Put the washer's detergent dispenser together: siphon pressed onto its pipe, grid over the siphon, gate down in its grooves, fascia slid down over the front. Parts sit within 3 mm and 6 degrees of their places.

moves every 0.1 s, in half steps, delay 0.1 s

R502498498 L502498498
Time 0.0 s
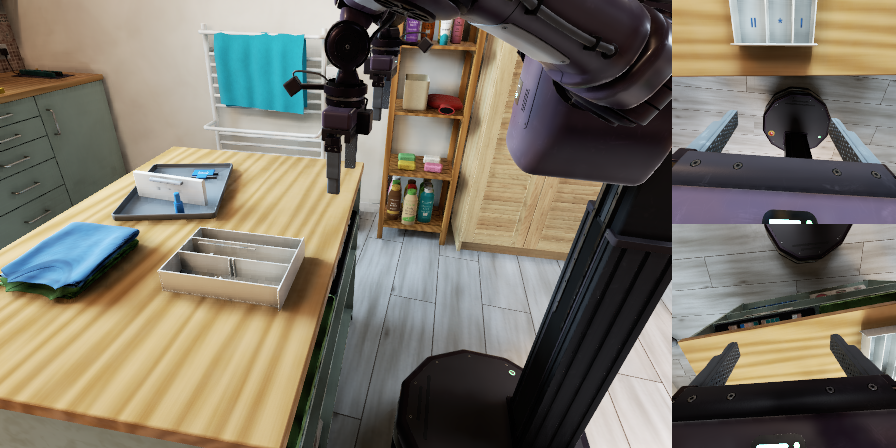C530 R527554483500600500473500404110e581478533 L503566410500600500526500596110e515487339

B500499502
B500498507
R502500500 B501496514
L502500500 B501495522
B501493529
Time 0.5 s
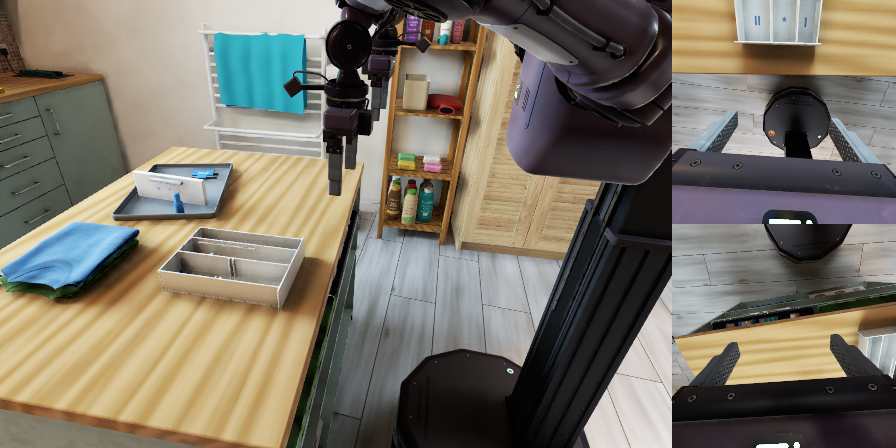C530 R525554482500600500476500403110e578478533 L503566408500600500524500597110e517487337

B502491536
B502489542
B502487548
B503485554
B503484560
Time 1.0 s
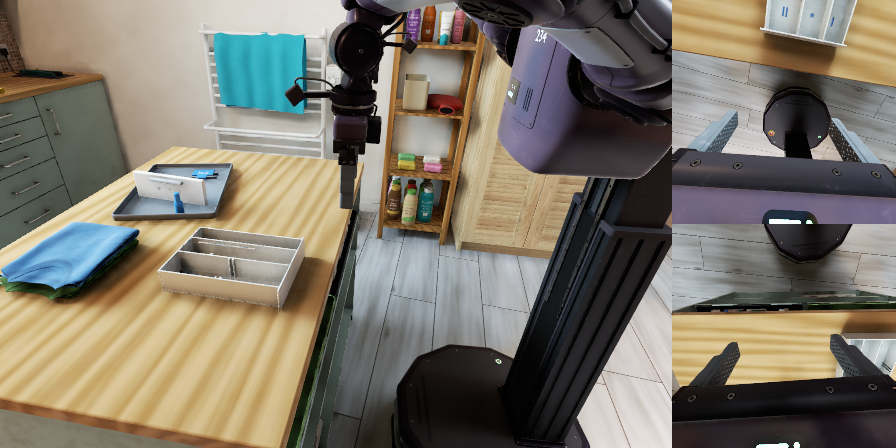C530 R516554473500600500492500400110e562478532 L505566396500600500508500600110e530487330

B503484564
B504483568
B505481572
B504480576
B504480579
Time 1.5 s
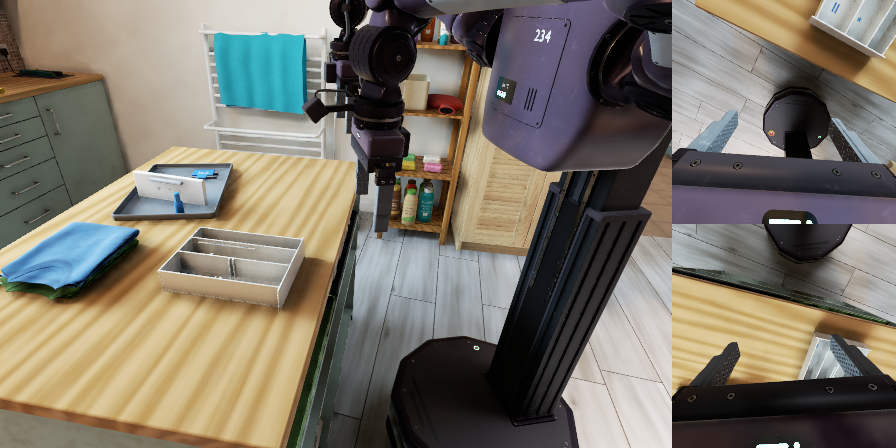C530 R504554455500600500518500402110e534478525 L513566379500600500482500598110e553487321

B505479580
B505479582
B505479582
B505479583
B505479582
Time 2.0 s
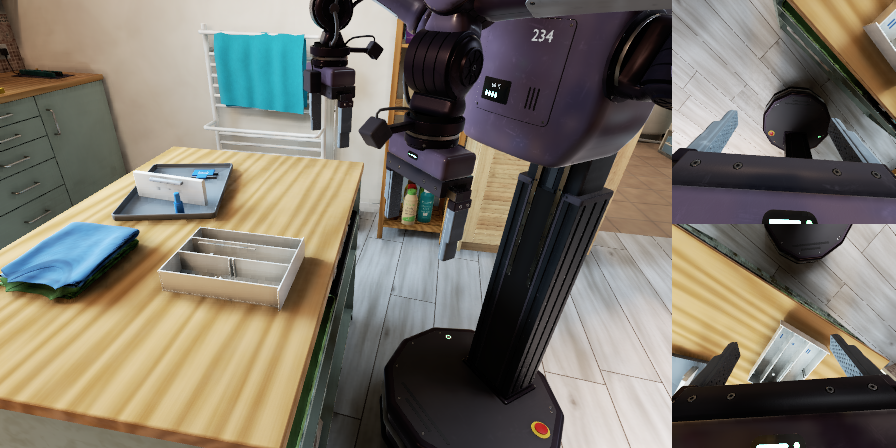C530 R496554431500600500547500412110e503478507 L529566362500600500452500588110e584487319

B504479581
B504479579
B504480576
R502498502 B504481573
B504482570
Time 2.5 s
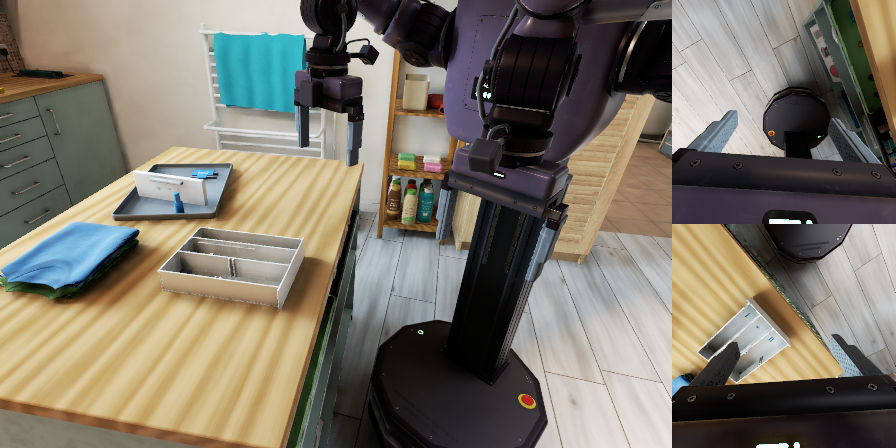C530 R496554407500600500572500430110e480478481 L548566351500600500428500570110e614487326

B504483566
B504484561
B503486556
L502498502 B502487551
B502488544
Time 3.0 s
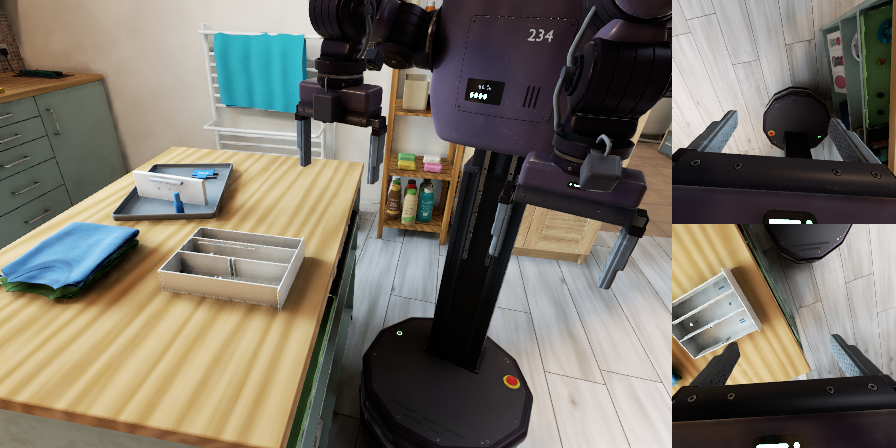C530 R501555388500600500586500449110e468478455 L565566346500600500414500551110e636487338

B502490538
B502492531
B501494524
B501495517
B500497510
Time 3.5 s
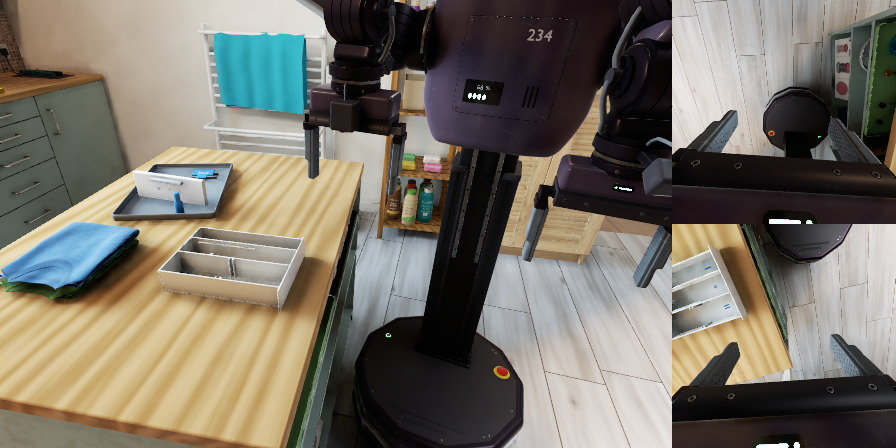C530 R505554379500600500592500460110e464478440 L574566345500600500408500540110e646487347

hold
hold
hold
hold
hold
hold
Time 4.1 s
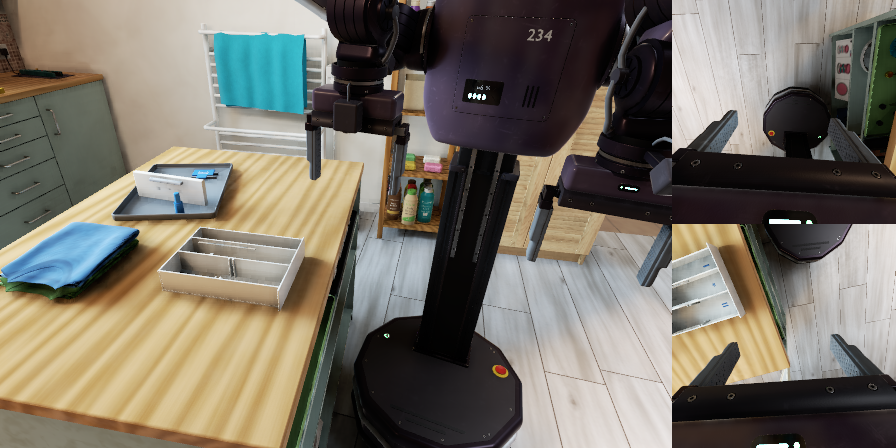C530 R505554378500600500592500461110e463478438 L575566345500600500408500539110e647487349

R504500502500500498500
R506502499499502494500
R506504497499502488500e488522501
R506504495499502484500
R507506491498504482500e483534507
R507506489498506478500e479542510
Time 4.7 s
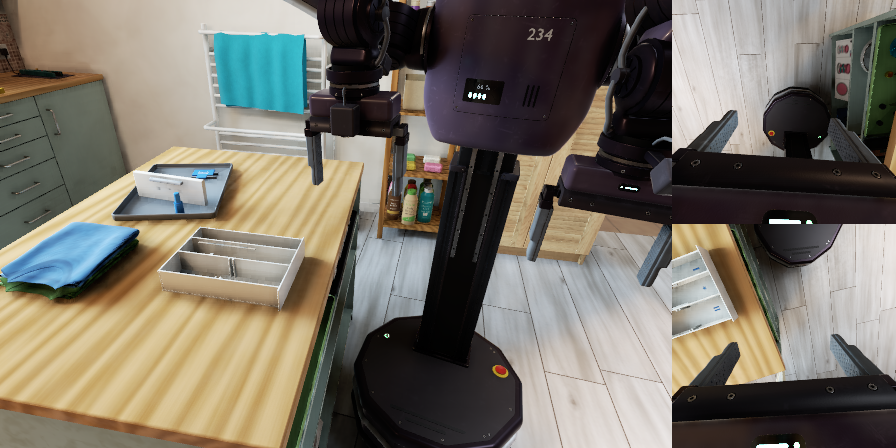C530 R507555377508600500591492460110e461481440 L575566345500600500408500539110e647487349

R505506488498508474500e479546514
R499508488496510472500e478548522
R491508487494512471500e478554528
R481508486494514471500e477556534
R469510487493518469500e483556541
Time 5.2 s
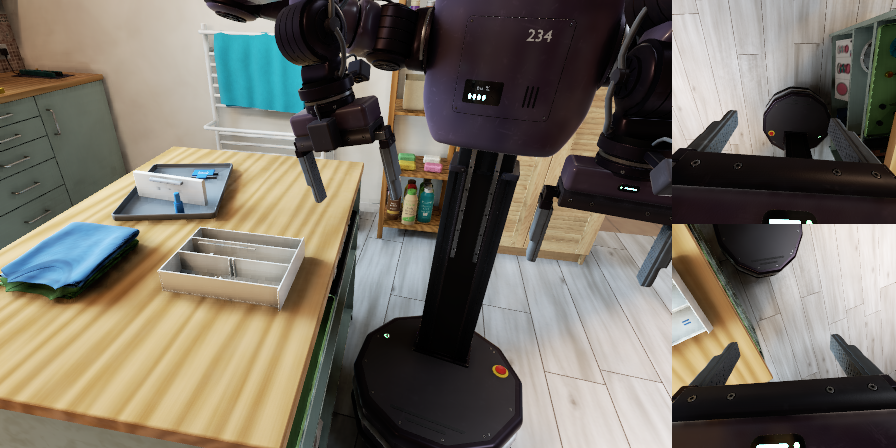C530 R506558373532595495583469453110e455494446 L575566345500600500408500539110e647487349

R457512488493522469500e484556549
R442516495492524473500e487552555
R428518500492528475500e493542562
R411520509492530479500e496538568
R396522521489532483500e502532574 Le496498500
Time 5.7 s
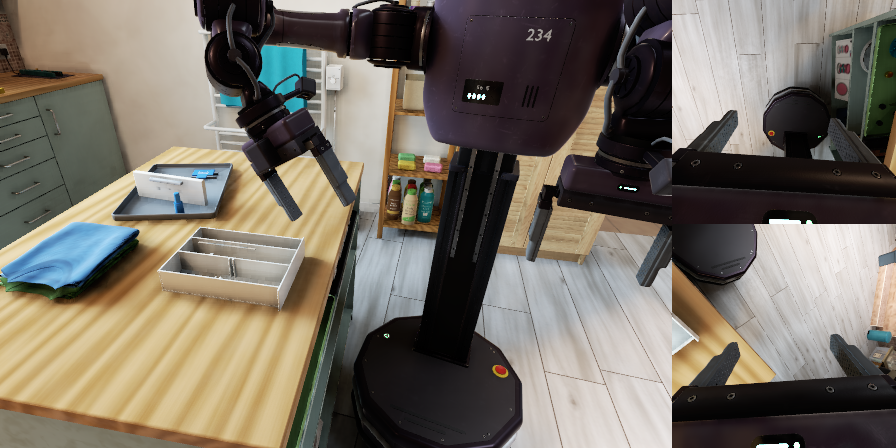C530 R492562371553582479560446441110e451508461 L575566345500600500408500539110e647487349

R383522534491534489500e508520575
R372524547492536495500e514500577
R366520561494536500500e518494574
R361510575496536506500e522488574
R364506591497532514500e525474566 Le498500500
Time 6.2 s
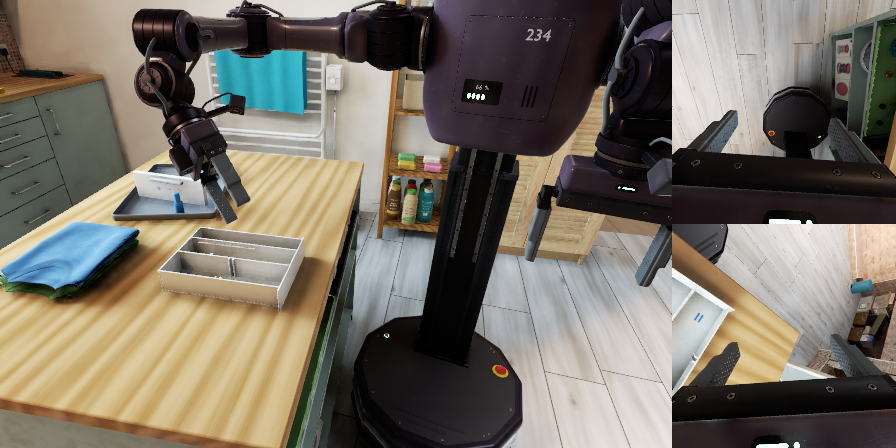C530 R458568382550574455533436431110e455512483 L575566345500600500408500539110e647487349

R377514608500520520500e528462554
R393526626506504525500e523456542
R411530633512492527500e518456526
R425524634514486527500e517456517
R433512633516482527500e517452513
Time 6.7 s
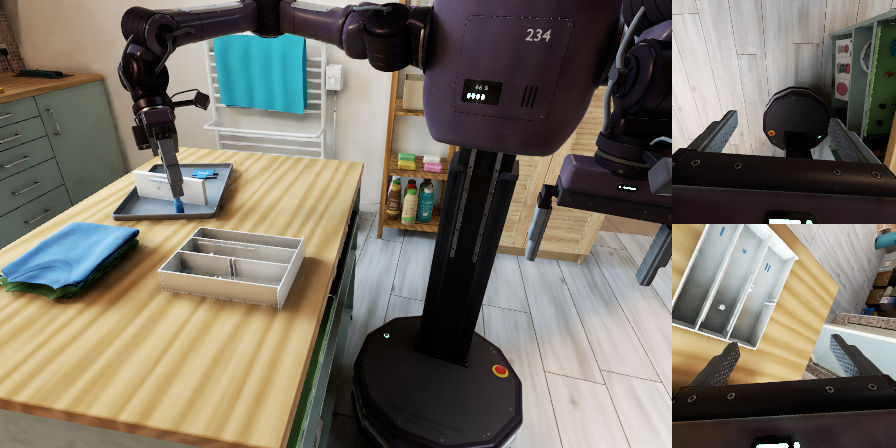C530 R426574413529583452536444425110e462501498 L575566345500600500408500539110e647487349

R441502628518480528500e516450505
R448496618518478526500e512452497
R453492610520476524500e511456491
R457486601520476522500e507458485
R462480591520476520500e507460483
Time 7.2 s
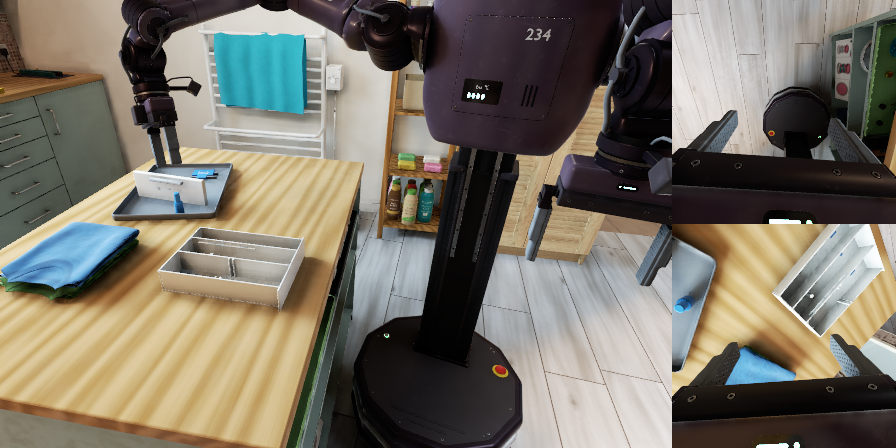C530 R410575448515594471562468428110e467487500 L575566345500600500408500539110e647487349

R465476579521476518500
R472474568519478516500
R475472558517480511500
R480474548515482509500
R485476539513484509500
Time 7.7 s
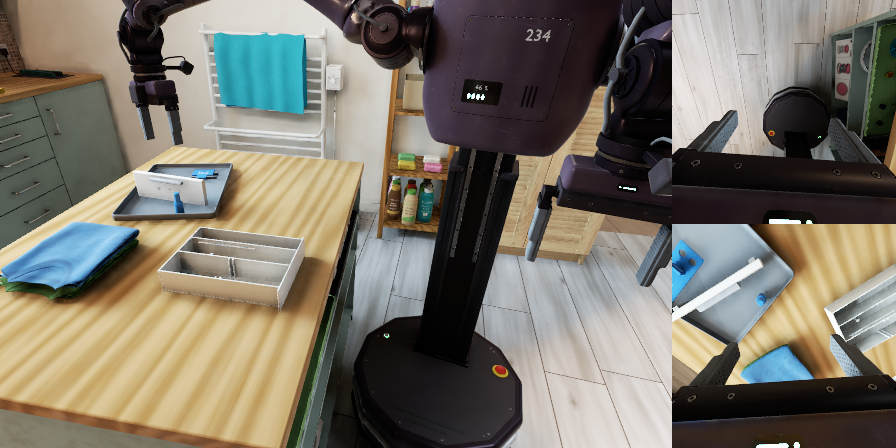C530 R400569468505599490580490440110e469478495 L575566345500600500408500539110e647487349

R487480531511486507500
R492484521508490505500
R497488514504494502500
hold
hold
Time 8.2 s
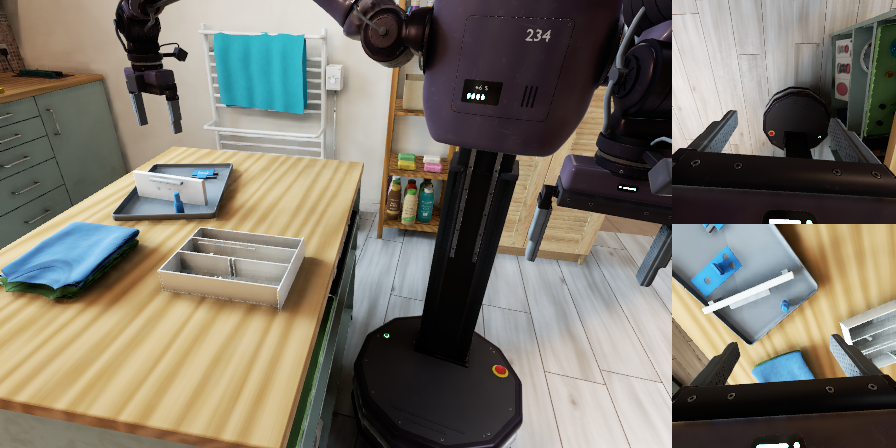C530 R397564476500600499586499449110e469474492 L575566345500600500408500539110e647487349

hold
hold
hold
R506496500
hold
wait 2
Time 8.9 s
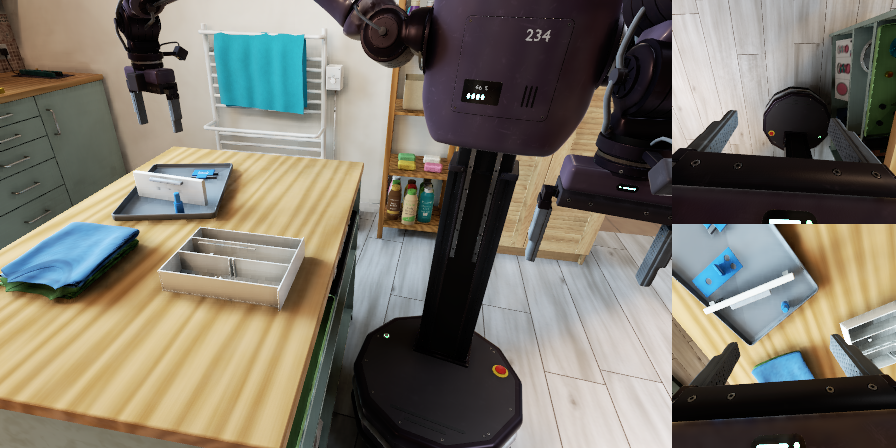C530 R397564476500600500586499449110e470473492 L575566345500600500408500539110e647487349

R504500502
R504506502e497506494 L502506502e496510498
R502518502e497518494 L502520502e496522498
R502530500e496534496 L504532500e496534498
R504542500e496544498 L504542500e496542498
R504550500e496548500 L502552500e496546498
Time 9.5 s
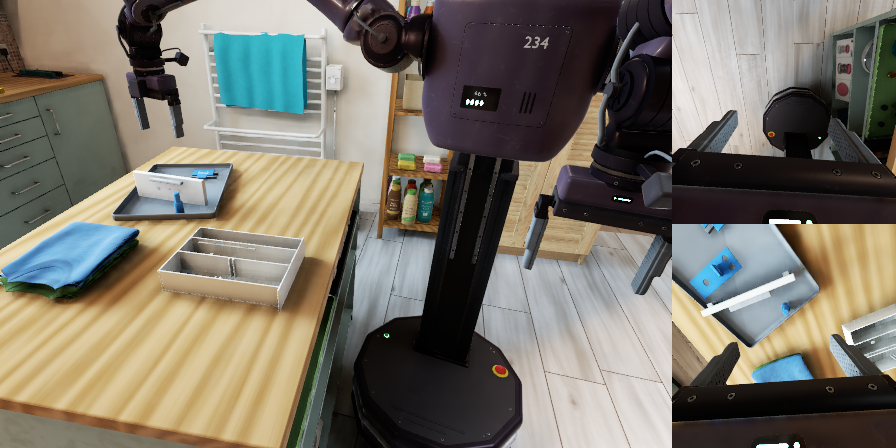C530 R397568476500600500586499449110e470477492 L575570345500600500408500539110e647491349

R502546500e496546498 L502548502e496544498
R502538500e496542496 L502540502e496542500
R504534502e498542496 L504536502e498540500
R504540502e498544498 L504540500e496542500
R504540502e496544498 L502542500e496542498
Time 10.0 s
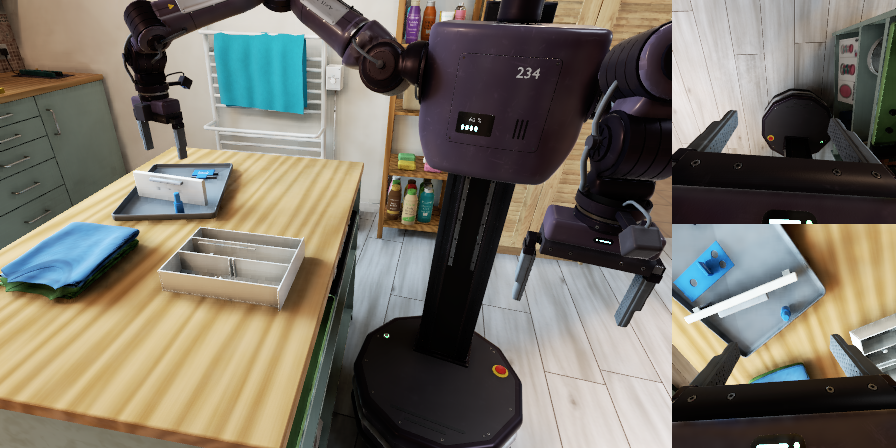C530 R397581476500600500586499449110e469489492 L575583345500600500408500539110e647503348

R502538500e496542496 L502540500e496540498
R502536500e496542496 L502536502e496538500
R504536500e498542496 L502536502e496540500
R502540502e498544498 L502542502e496544500
R502540502e496544498 L504542500e496544498
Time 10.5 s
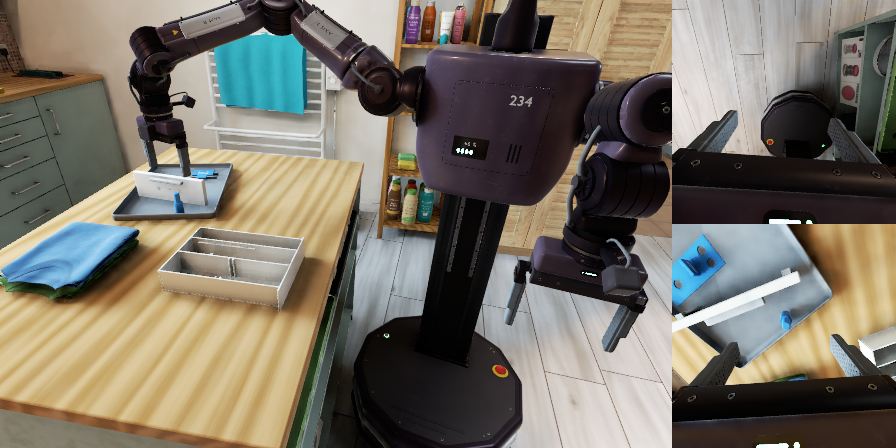C530 R397592476500600500586499449110e469501492 L575594345500600500408500539110e647514348

R502534500e496540496 L502536500e498538500
R502522500e500534494 L502524500e498530502
R504510502e500520496 Le498518502
hold
L502500502
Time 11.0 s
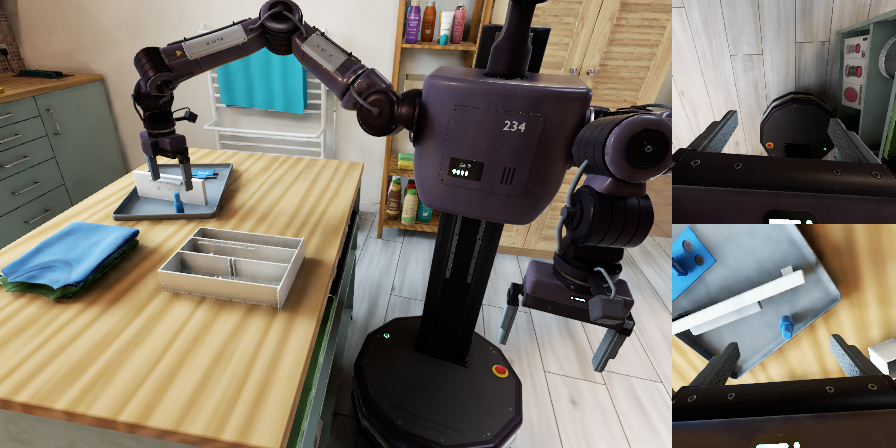C530 R397600476500600500586500449110e470510492 L575602345500600500408500539110e648524349

hold
R502500500
R502498500500500500460
R502498500500500500460
R504498502500500500460
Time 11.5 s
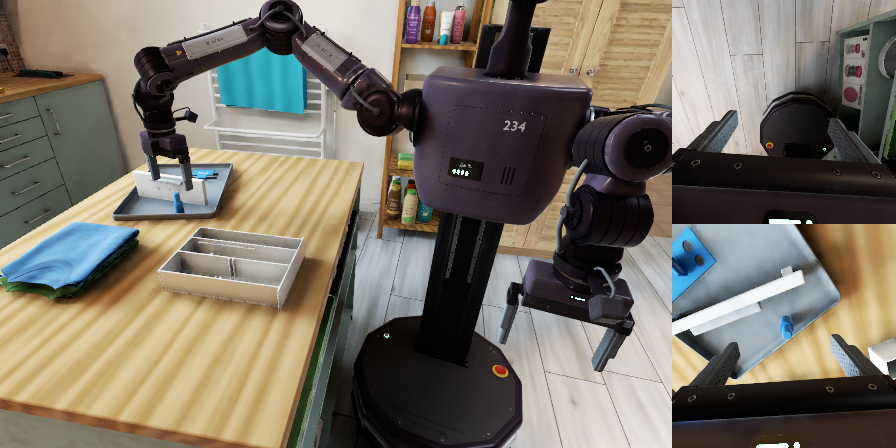C530 R397600476500600500586499449110e470510492 L575602345500600500408500539110e647523349

R504498502500500500460
R502498500500500502460
R502498500500500502460
R504498502500500500468
hold
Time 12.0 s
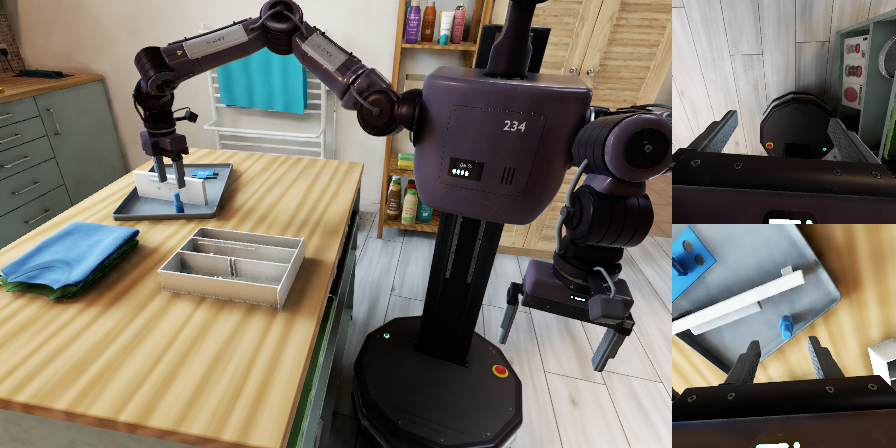C530 R397600476500600500586500449050e470509492 L575602345500600500408500539110e647523349

R502500500
hold
hold
R506512500
R508528501
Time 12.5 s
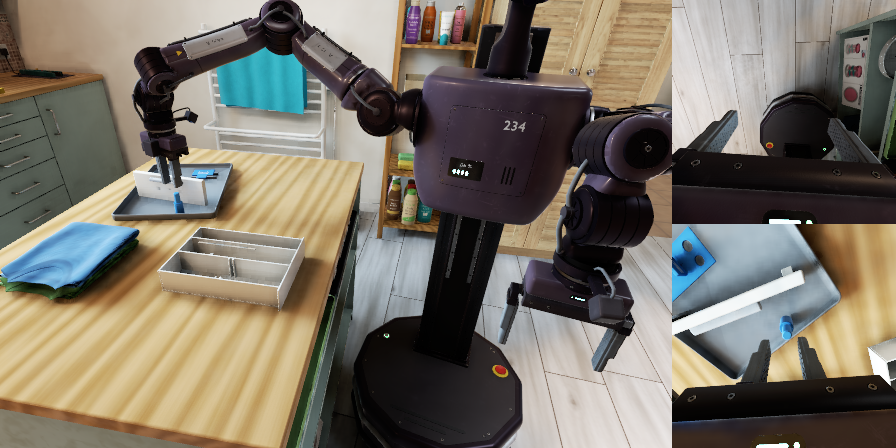C530 R397600476500600500586500449032e470510492 L575602345500600500408500539110e647523349

R508538501
R506536500
R504532500502500502500
R504524500
R504514500500500500500
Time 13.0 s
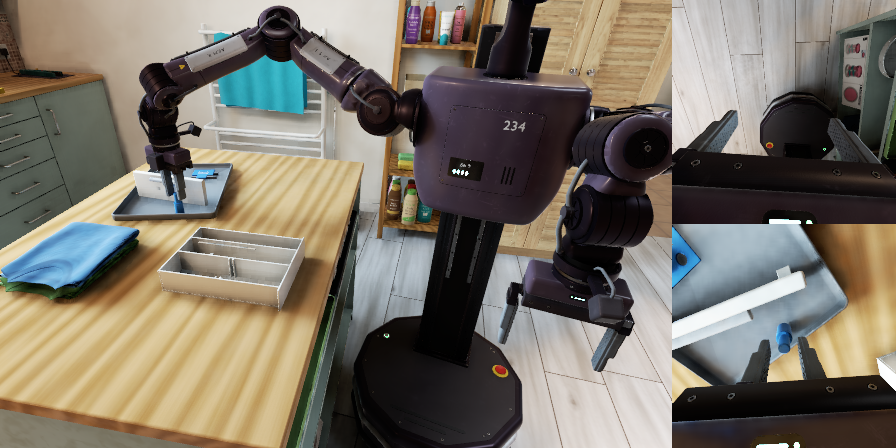C530 R398610476500600500586500449032e468514494 L575602345500600500408500539110e647523349

hold
hold
R502498502500500500468
hold
hold
hold
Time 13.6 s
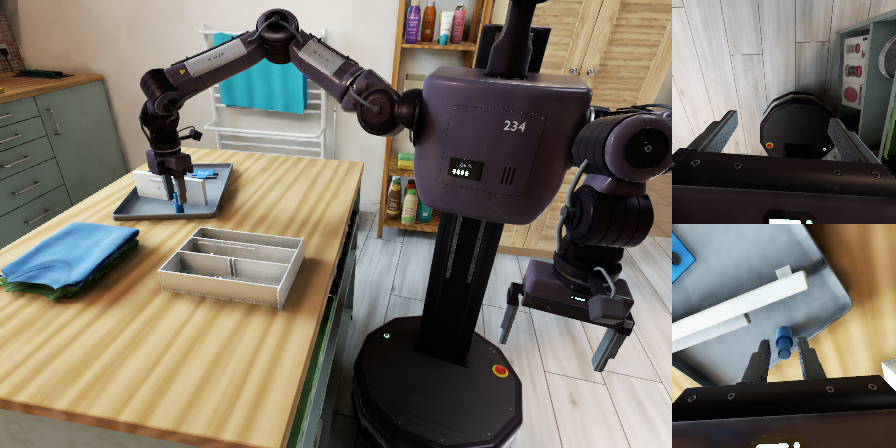C530 R398612476500600500586500449026e468515494 L575602345500600500408500539110e647524349

hold
hold
R502496500
R502474500
R502446502
R504422502
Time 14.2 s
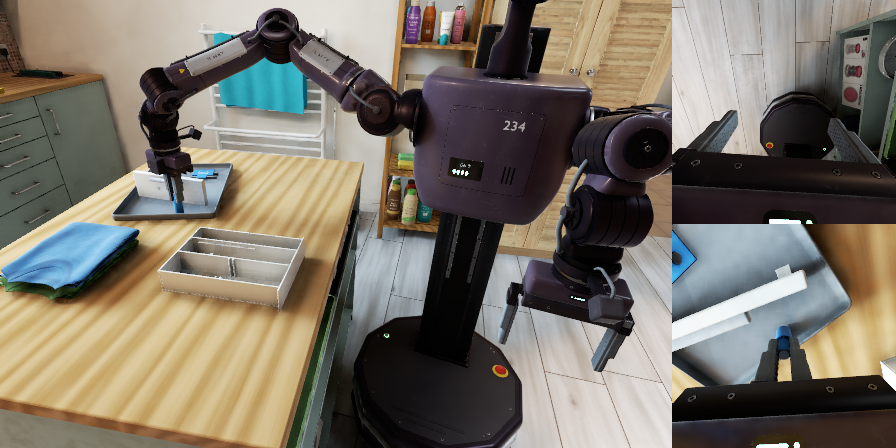C530 R398610476500600500586500449012e468514494 L575602345500600500408500539110e647524349

R506406502
R506416502
R504438502
R502466502
hold
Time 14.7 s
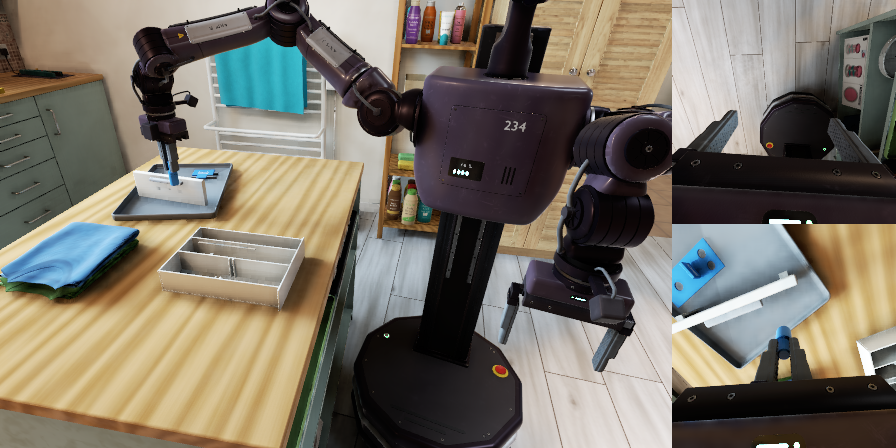C530 R399589476500600500586500449012e473505491 L575602345500600500408500539110e647523349

hold
hold
R518498479500488502500
R534498455500474502500
R550496432500460500500e516478497
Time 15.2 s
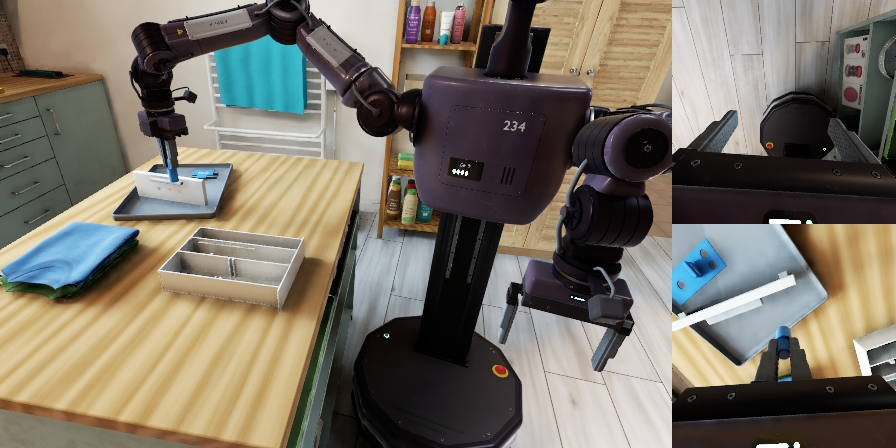C530 R400588474500600500588500452012e474504491 L575602345500600500408500539110e647523349

R561498417500450498500
R566498409500446500500
R566498407498444500500
R566498407498444500500
R564498407498444498500e494498481
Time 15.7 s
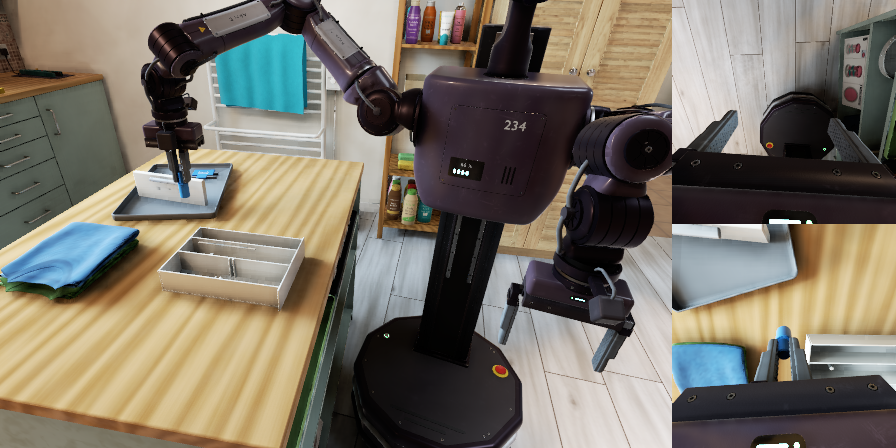C530 R415588451499600500600501497012e478498491 L575602345500600500408500538110e647523349

R564498407498444498500e484506479
R564500407500446500500
R559510417500452500500
R552524430498460500500
R532534458498474500500
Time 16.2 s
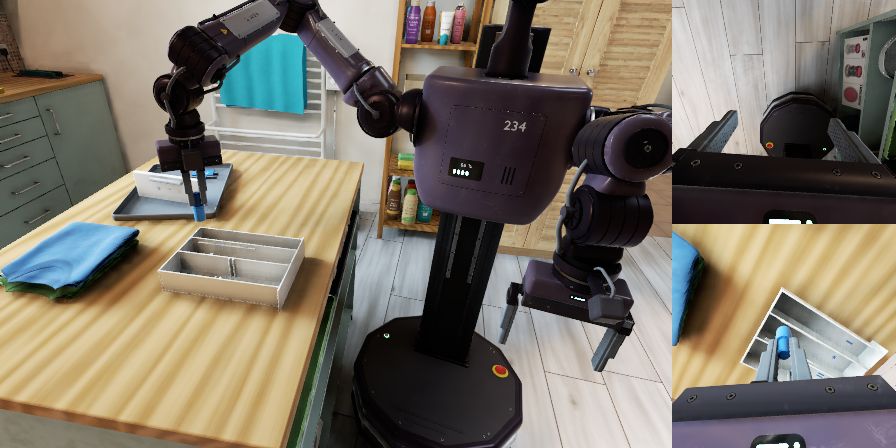C530 R431589426500600501588500547012e475498484 L575602345500600500408500539110e647523349

R513536487 L502498502
R504522498
hold
R502498502500500500500
hold
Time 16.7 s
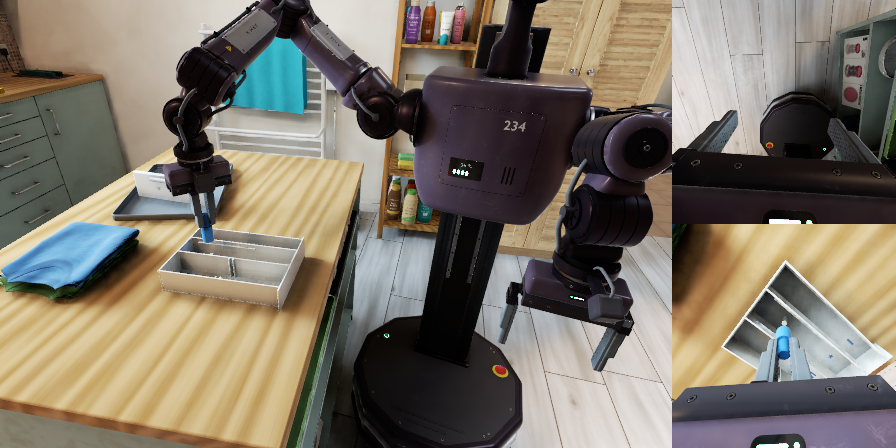C530 R435596420500600500582500557012e472500482 L575602345500600500408500539110e647523349

R502502502
R502518504
R501536506
R502540504
R502534502500500500500
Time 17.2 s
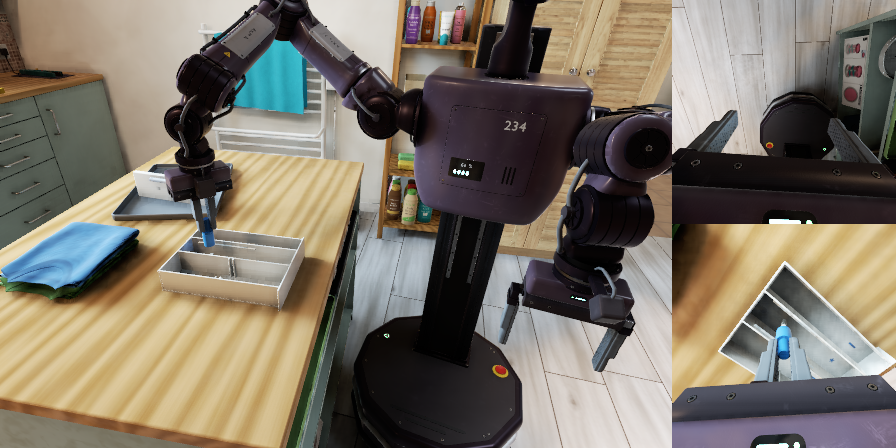C530 R435600420500600500582500557012e470502482 L575602345500600500408500539110e647523349

R504526502
R504522502
R504522502
R502524502
R502524502
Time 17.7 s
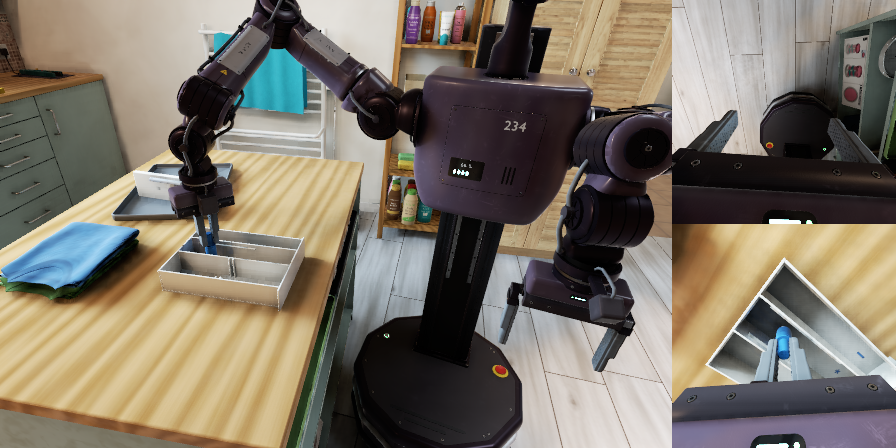C530 R435609420500600500582500557012e467506481 L575602345500600500408500539110e647523349

R502520500
R502510500
hold
R502496502
R502488502
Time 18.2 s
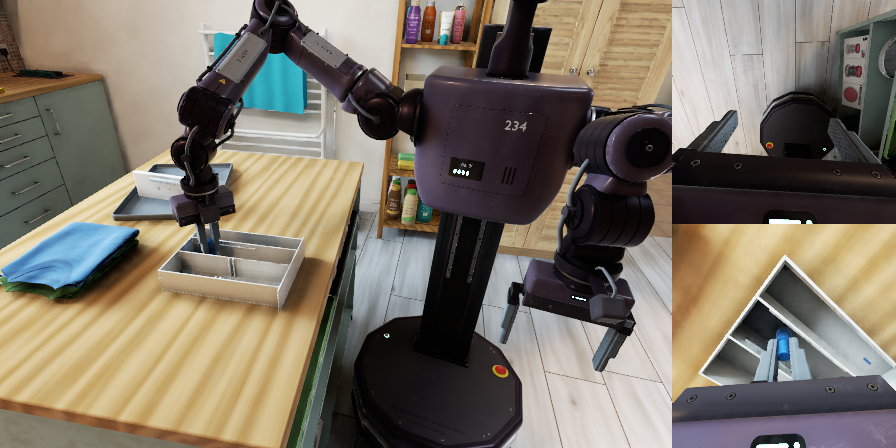C530 R435613420500600500582500557012e466508480 L575602345500600500408500539110e647523349

R502484502
R504484502
hold
R502494500
R502496500
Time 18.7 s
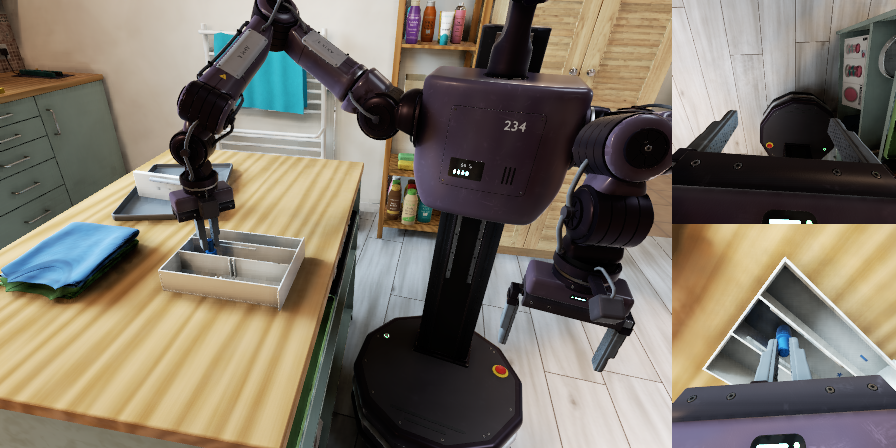C530 R435610421500600500582500557012e467507481 L575602345500600500408500539110e647523349

hold
hold
R502492502
R502488502
R502488500
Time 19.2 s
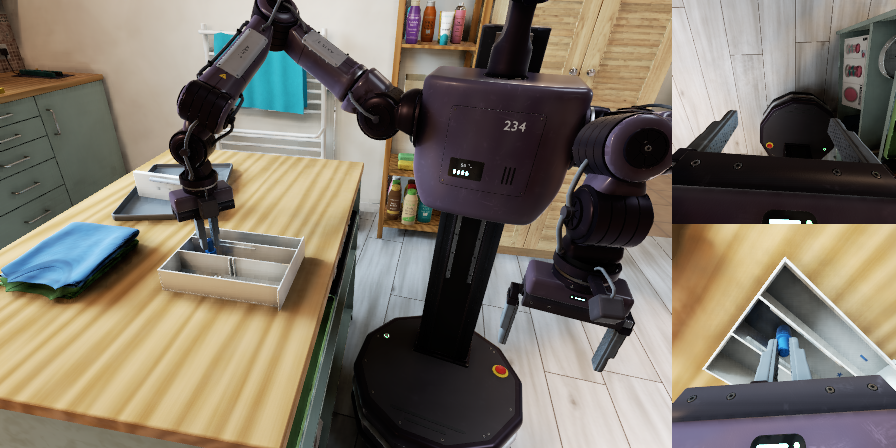C530 R435610421500600500582500557012e467507481 L575602345500600500408500539110e647523349

hold
hold
hold
R504504502e499498492
R504508502500500498514
R502504502500500498506
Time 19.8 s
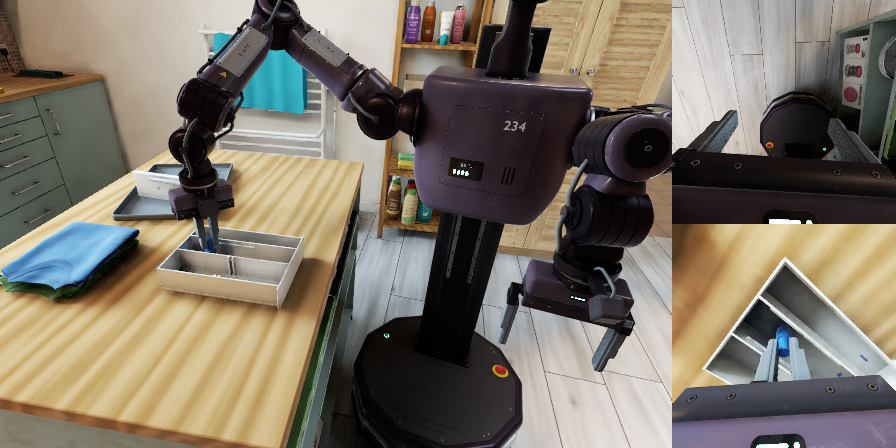C530 R435609420500600500582500557012e467506480 L575602345500600500408500539110e647523349

R502500500
hold
R502494502
R502470502
R502444504500498502500
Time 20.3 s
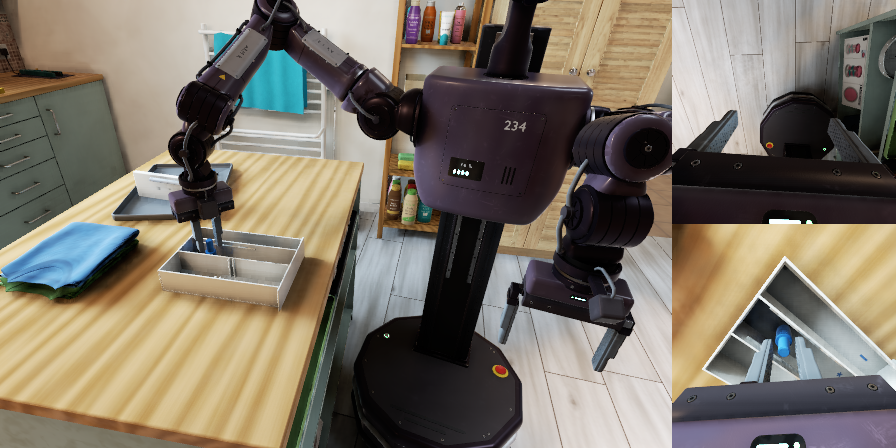C530 R435610420501600500582499557026e467506480 L575602345500600500408500539110e647523349

R495428518500488502500
R481426537500472500500
R462450565500452500506
R448480588500434500500e524488524
R444496598500426500500e516496521
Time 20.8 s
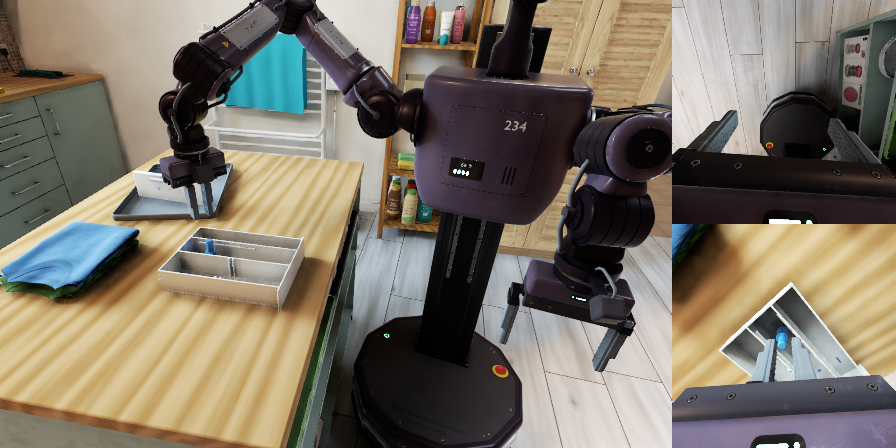C530 R430594428500600500569500573018e476498485 L575602345500600500408500539110e647523349

R442498597500424500500e508500519
R444498598500424500500e505498508
R446498598500426500500
R446498598502426502500
R444498598500424502500
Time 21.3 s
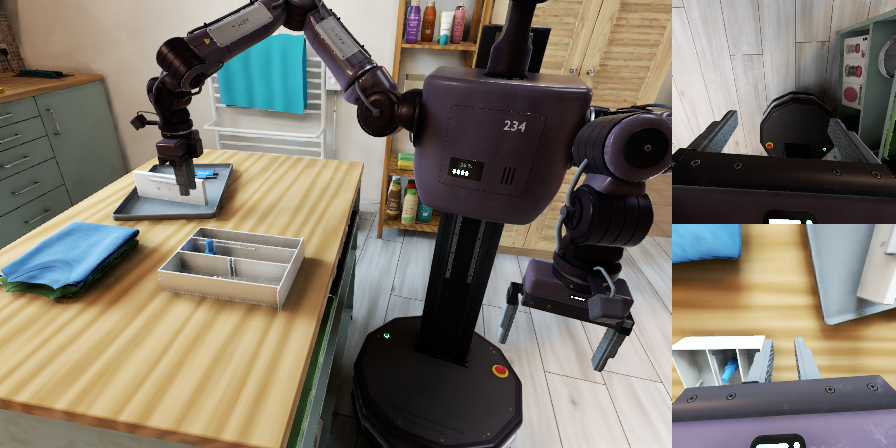C530 R414594456501600500505500600024e479496489 L575602345500600500408500539110e647523349

R444500598500424502500
R444498598500424502500
R444498598500424500500
R442498597500426500500
R442498597500426502500
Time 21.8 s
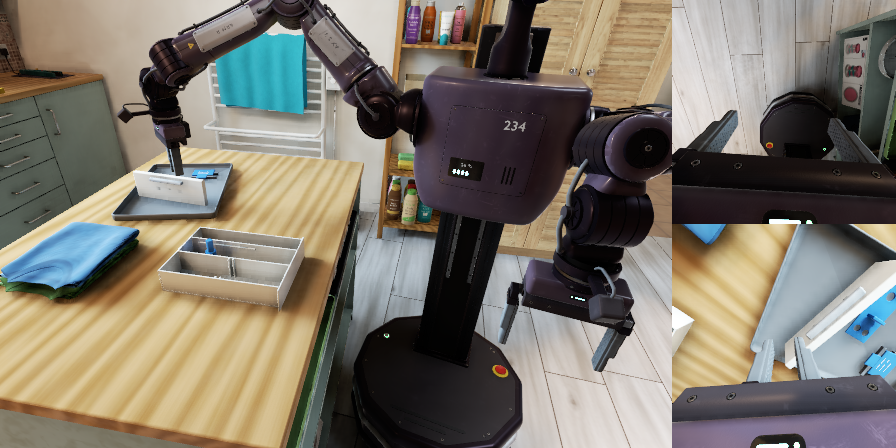C530 R398594483501600500437501578024e476497483 L575602345500600500408500539110e647523349

R444498598500426502500
R446500598500426502500
R448506594500428502500
R457526577500442502500
R472548552500460502500
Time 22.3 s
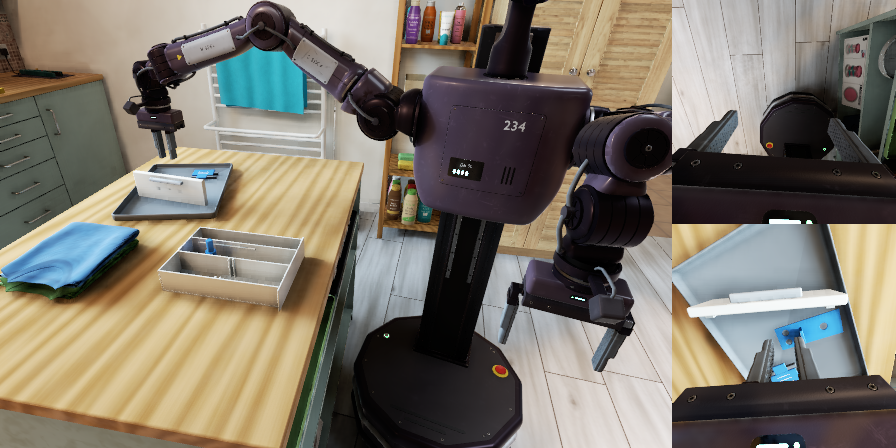C530 R383595509501600500402501519024e464512483 L575602345500600500408500539110e647523349

R486552527500480502500
R497540508
R502520500
hold
hold
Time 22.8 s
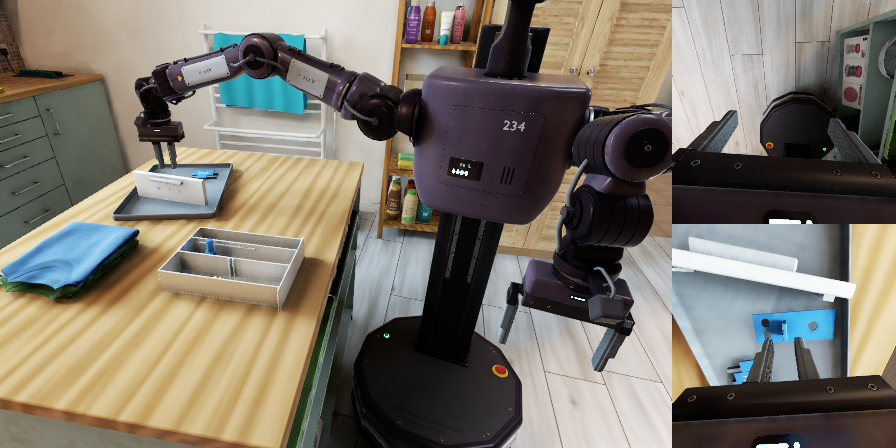C530 R379606517500600500400500500024e460524487 L575602345500600500408500539110e648524349

hold
hold
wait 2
R502496502
hold
R502498500
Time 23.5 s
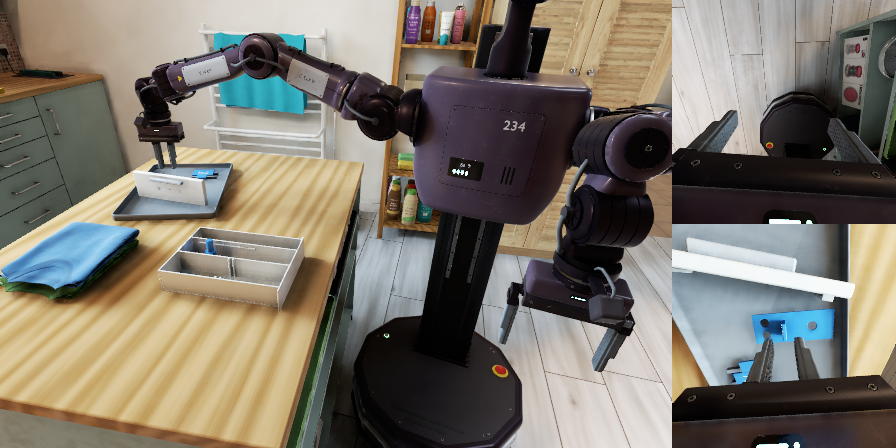C530 R378606517500600500400500500024e460524487 L575602345500600500408500539110e648524349

hold
hold
R504520500
R504540502502500500500
R502548502
R500544500
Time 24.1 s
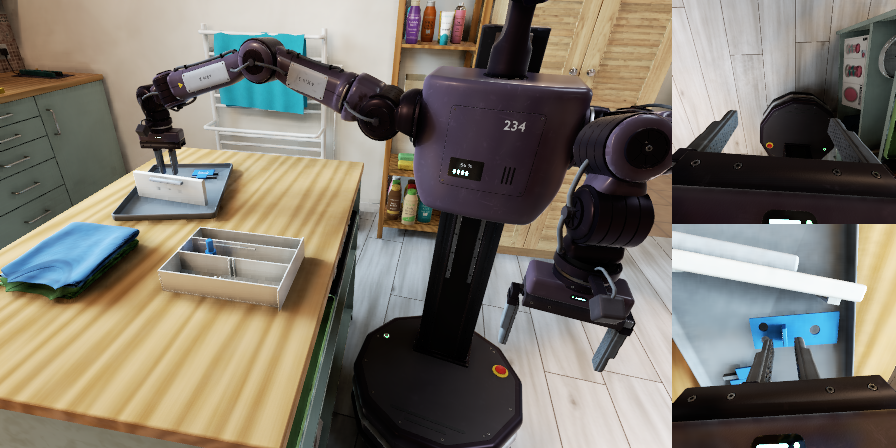C530 R378612517500600501400500500024e459526487 L575602345500600500408500539110e648524349

R502536500
R502526500
R504514500
hold
hold
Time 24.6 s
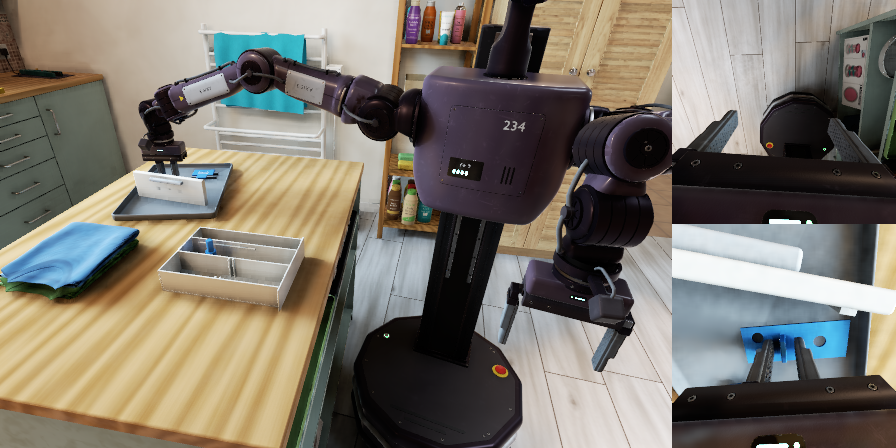C530 R378620516500600501400500500024e458532487 L575602345500600500408500539110e648524349

R502496502500500500476
hold
hold
hold
R504498500
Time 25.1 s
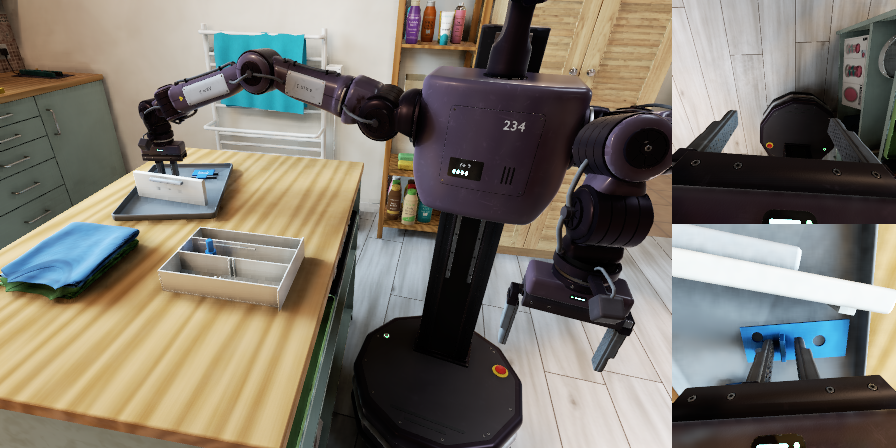C530 R378619517500600501400500500019e458532487 L575602345500600500408500539110e648524349

hold
hold
hold
R504494500
R502470500
R502440500
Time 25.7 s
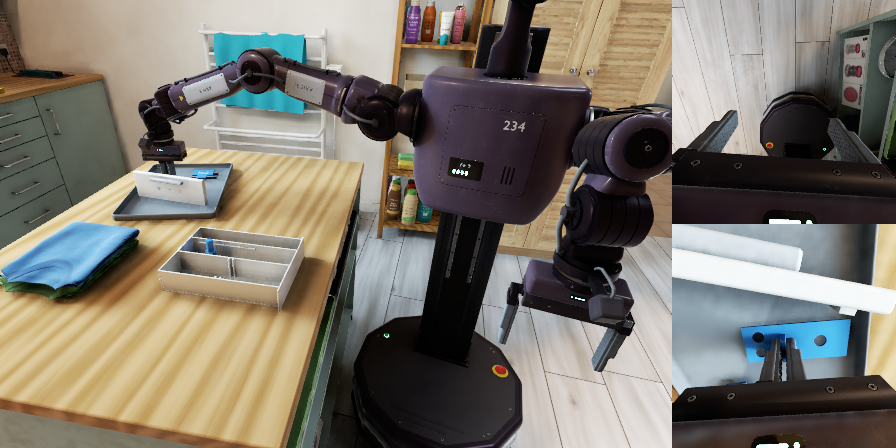C530 R378619516500600501400500500005e458532487 L575602345500600500408500539110e648524349

R504412500
R504402502
R502416500
R502442500
R502472502
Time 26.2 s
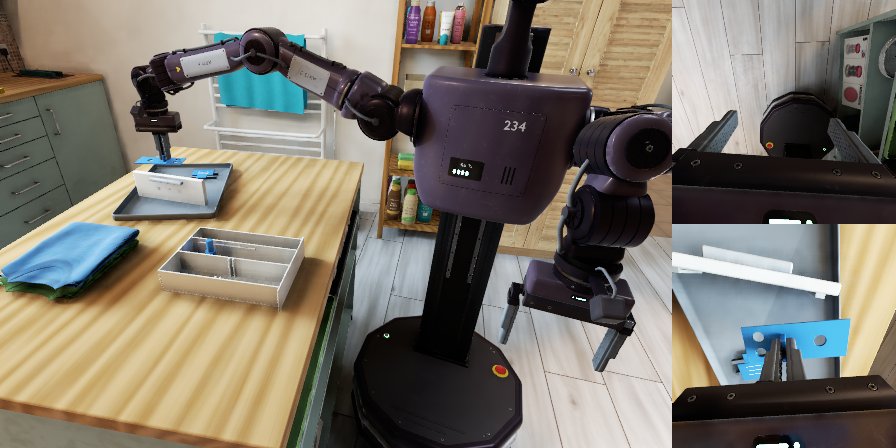C530 R378597516500600501400500500005e461521486 L575602345500600500408500539110e648524349

hold
hold
hold
R520496480500502500500
R536496455
